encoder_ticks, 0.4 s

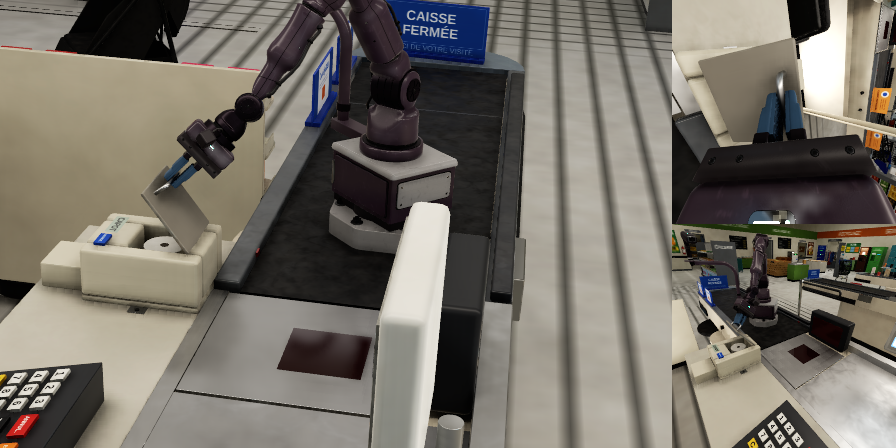R joints -19 29 -15 115 52 -14 79, 499 8 221, 73 -20 -66, 50 -50 70, 8. Camera 1360 1662 987, -54 -73 -42, -82 58 4
1829,2383,1882,3353,2639,1886,2952,8

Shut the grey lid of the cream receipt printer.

1967,2479,1939,3226,2593,2023,2972,7
